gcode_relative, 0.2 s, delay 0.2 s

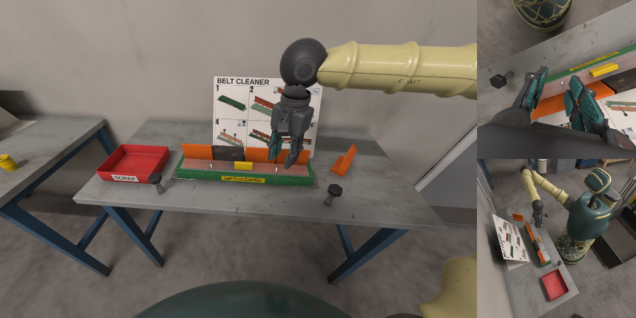R 496 -172 962, 0 0 -100, 76 65 0, 41. Camera 133 -10 1285, 74 -7 -67, -10 -99 0

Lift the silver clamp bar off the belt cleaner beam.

G91 G1 X9.4 Y17.1 Z-0.3 A0.3 B0.1 C-7.8 S37.1
